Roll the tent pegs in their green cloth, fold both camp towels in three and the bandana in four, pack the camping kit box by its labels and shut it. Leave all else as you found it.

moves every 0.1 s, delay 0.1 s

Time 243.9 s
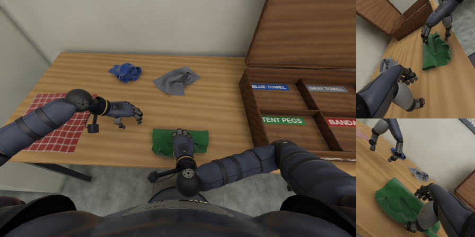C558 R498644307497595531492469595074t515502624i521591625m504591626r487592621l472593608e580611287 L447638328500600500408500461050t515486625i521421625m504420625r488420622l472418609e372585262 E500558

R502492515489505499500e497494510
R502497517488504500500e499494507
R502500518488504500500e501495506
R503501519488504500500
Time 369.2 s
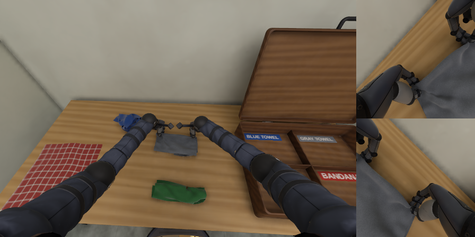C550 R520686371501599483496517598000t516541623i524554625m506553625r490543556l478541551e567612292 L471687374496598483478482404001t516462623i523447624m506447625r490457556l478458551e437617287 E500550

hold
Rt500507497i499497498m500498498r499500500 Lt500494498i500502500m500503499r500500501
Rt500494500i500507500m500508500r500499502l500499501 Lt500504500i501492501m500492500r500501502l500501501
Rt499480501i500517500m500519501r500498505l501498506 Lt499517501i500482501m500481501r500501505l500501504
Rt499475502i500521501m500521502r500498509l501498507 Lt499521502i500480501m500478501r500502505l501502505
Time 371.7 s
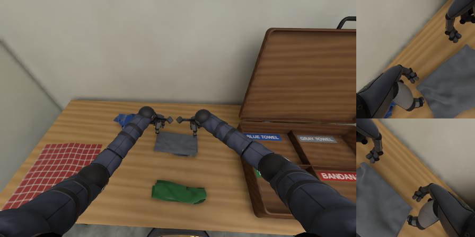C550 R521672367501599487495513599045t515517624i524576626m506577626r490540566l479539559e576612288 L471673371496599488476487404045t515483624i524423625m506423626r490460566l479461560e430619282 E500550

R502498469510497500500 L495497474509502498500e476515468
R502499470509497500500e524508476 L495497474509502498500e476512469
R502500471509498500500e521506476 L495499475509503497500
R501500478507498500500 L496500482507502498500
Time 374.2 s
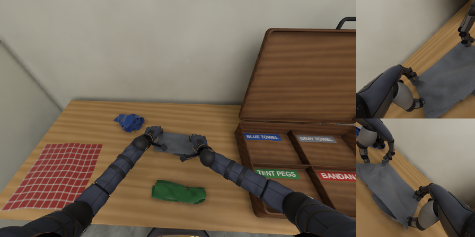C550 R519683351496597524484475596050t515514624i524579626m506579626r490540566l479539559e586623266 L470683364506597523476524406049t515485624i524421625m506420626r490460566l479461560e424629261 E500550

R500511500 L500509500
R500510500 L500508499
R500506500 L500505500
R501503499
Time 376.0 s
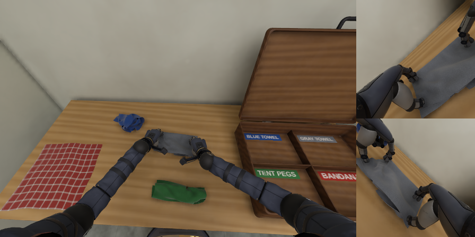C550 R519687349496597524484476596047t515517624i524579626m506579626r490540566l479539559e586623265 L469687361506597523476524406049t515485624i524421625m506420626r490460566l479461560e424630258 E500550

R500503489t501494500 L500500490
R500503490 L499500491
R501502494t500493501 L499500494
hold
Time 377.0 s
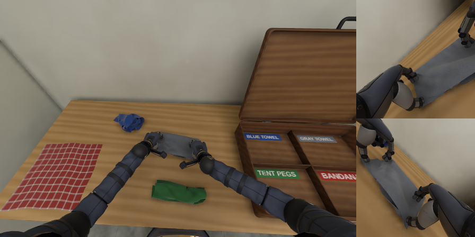C550 R519685345496597524484476596043t515516625i524575626m506574626r490540566l479539559e588623262 L469684357506597523476524406041t515481625i524425625m506425626r490460566l479461560e422630254 E500550

R500478502499500500500t500505500 L501478501t501496499i500502499m500503499r500500499l500500499
R501484510495504503500t500503499m500498499 L506486508494501498500t500498500i500503500m500502500r501500500
R502491518490508506500t500507499i500496499m500496499r500500498l500500499 L511493516488502497500t500497500i500502500m500503500r500500499
R502496522487510507500t500501500i500500499m500500499r500500499l501500500e493493524 L513497520486502497500t500493499i499504500m500504499r500499498l500499498
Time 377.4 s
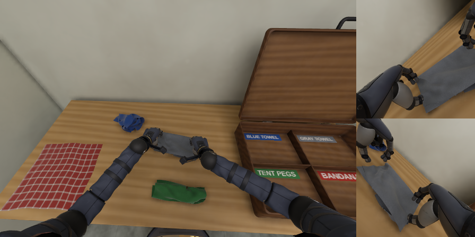C550 R519677348494598519489480597034t515522624i524571626m506571625r490540566l479539559e589622267 L471676360508598517475519405035t515478624i524428625m506428625r490460566l479461559e421628262 E500550

R502495524487510507500i500501500m500501500r500500501 L514497520486503497500t500501500i500501500m500501500r500500501l500500501
R503494522487509507500r500500501l500500501 L514496519486503496500t500502500m500499500r500500501l500500501
R503494521488509507500 L514496518486503496500
R502494521488510507500 L514496518486503497500i500499500
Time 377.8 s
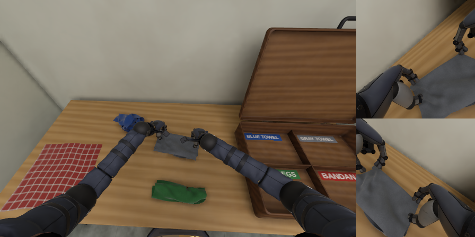C550 R520675357485599501504500600034t515523624i524571625m506571625r490540566l479539560e585618276 L477675367513599496472499404032t515477624i524430625m506429625r490460566l479461559e427622278 E500550

R502495520488509507500 L512496518487502497500
R502497513493506504500 L508498511492501498500
R501499504498502501500
L500499499
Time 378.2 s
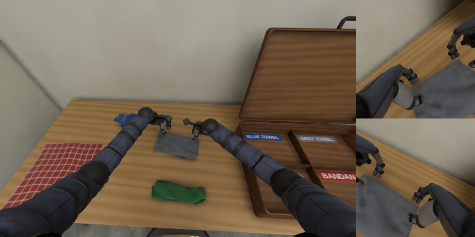C550 R521674363476597490515514598034t515522624i524571625m506571625r490540566l479539560e581616281 L482674372516597480469486406034t515477624i524429625m506429625r490460566l479461560e432616287 E500550

hold
R500501500500500500500t500501500 L500501500500500500500t500498500i500502500m500502500
R503508506497500502500t500506499i500498500m500498500r500500499l500500499 L507507504497499499500t500496500i500501500
R505513511495499504500t500502500r500501500l501500500 L514513507494498498500t500499500i500502500
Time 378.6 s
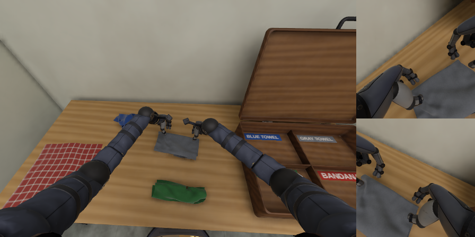C550 R521674363476596489514515598033t515523624i524571625m506571625r490540566l479539560e580616283 L482674373517596480469485406032t515477624i524430625m506430625r490460566l479461560e434615289 E500550

R506516512494499505500t500504500i500498500r500500499l500500499 L517515508492498499500t500497500m500502500
R506516511494500505500t500498500r500500501l501500500 L516515507493498499500t500501500m500500501
R503513506497500503500 L510513503496499499500
R501511501 L503512499m500499500
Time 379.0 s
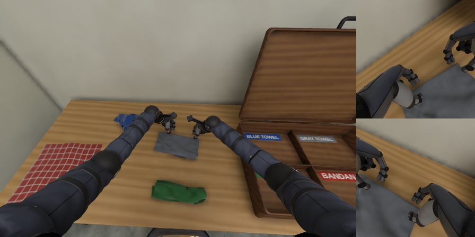C550 R522681368469593481512524596029t515526624i524569625m506569625r490540566l479539559e576614286 L489681375520593470471476407029t515475624i524431625m506431626r490460566l479461560e445609296 E500550

R499511498 L499511498
R499511498 L499510499
R500512498 L500511499
R501511499 L501511499
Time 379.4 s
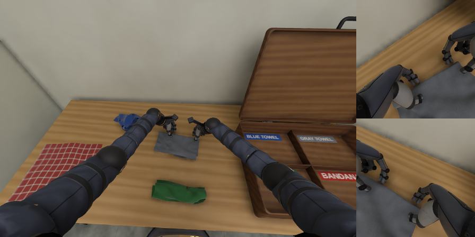C550 R523685368469593481512524596030t515524624i524569625m506569625r490540566l479539559e575615286 L489686375520593470471476407030t515476624i524431625m506430625r490460566l479461560e448607297 E500550

R501507499
L499501500
hold
L499500500
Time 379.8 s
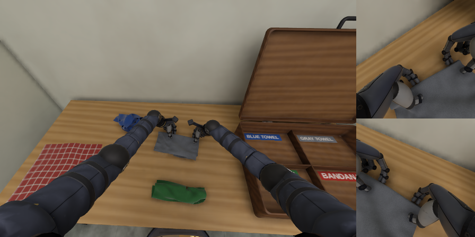C550 R523688367469593481512524596030t515524624i524569625m506569625r490540566l479539559e574616285 L489688375520593470471476407030t515476624i524431625m506431625r490460566l479461560e448607297 E500550

Rt500503500i500496500m500497500 L500501500501500500500t500497500i500503500m500504500
R500501501505500497500t500504500m500496500 L501501501506500501500t500496500i500504500m500505500e490509492
R499501502510499494500t500504500 L501502501511501501500m500504500
Ri500498500m500499500r500500499 L501501499508501500500t500497500
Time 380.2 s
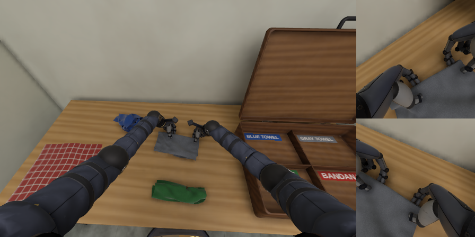C550 R523689367472595485513519597024t515527624i524565625m506565625r490540566l479539559e574617283 L489688375519595475471481406023t515473624i524434625m506434625r490460566l479461560e445610294 E500550

R499500500503500499500t500506498i499496499m500498499r500500497l500500498 L500500499503500500500t501492498i500503499m500503498r500500498l500499498
Rt501511497i499494498m500495498l500500497 Lt501488497i499506499m500506498r500500497l501500497
Rt500499501i500501500m500500501r500500501l500500501 Lr500500497l501499497
Rt500498501i500501501m500501501r500500501l500500501 Lr500500497l501499498
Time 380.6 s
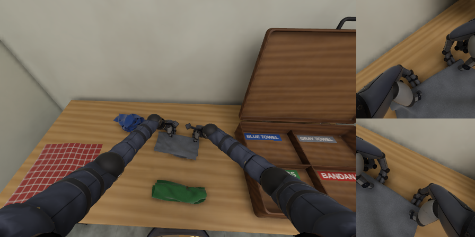C550 R523689368475596490512514598011t516535622i523560624m506562623r490540564l479539557e575617283 L489689375518596480471486405009t516463622i523439624m506439624r490460564l479461557e444612293 E500550

Rt499494502i501504501m500503501r500500502l500500502 Lt500499500r500500497l500500498
Lt499503501r500500497l500500498
Lt499504502i501499501m500499501r500500497l500500498
Rt500505500i500496500m500496500 Lt500500501i500501500m500501500r500499498l500499498
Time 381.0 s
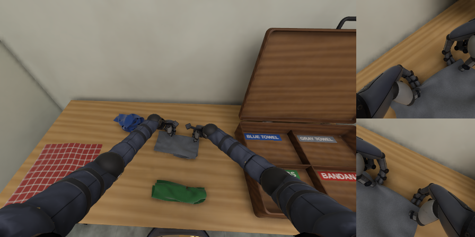C550 R523689368475596490512514598021t515529624i524564625m506565625r490540566l479539560e575617283 L489689375519596480471486405006t516462622i523441624m506441623r490460560l479460554e444612293 E500550

L500500499t501494498i500504499m500503499
R500500499i500495500m500496500 L500500498t501492498m500504499r500499498l500499498
R499500498t500503499i500499500m500499500 L499500498i500503499
Rt501507498i499497499m500498499r500500498l500500498 L499500498m500502500r499499498
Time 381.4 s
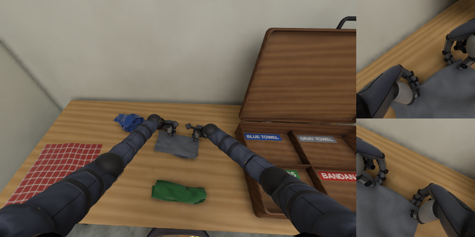C550 R523689368475596490512514598011t515534624i524560625m506561625r490540566l479539560e575617283 L489689375519596480471486405000t516458621i523443624m506444623r490459558l478459552e444612292 E500550

R500500499t500501500i500499500m499500500r499500500l500500499 Lt500497499i500502500m500502500
Rt500503499i500497499m500498499r500500499 Li500503500r500499499
Rt500506498i500496499m500496499r500500497l500501498 Lr500498499
Rt500497501i500501501m500499501r500500501l500500501 Lt500499500i500502500
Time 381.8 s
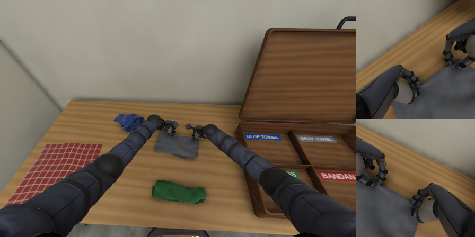C550 R523689367475596490513514598005t515538623i524557625m506559624r490540565l479539558e575618283 L489689375518596480471486405000t516458622i523444624m506445623r490458556l478459551e443613292 E500550

Rt499499502i500498501m500498501 Lt500497499i499503499m499502499
Ri500497501m500497501 Lt500495499m499503500
Rt500503500i500495500m500496500 Li499503499
Rt500505500i500494500m500495500 Lm500503499
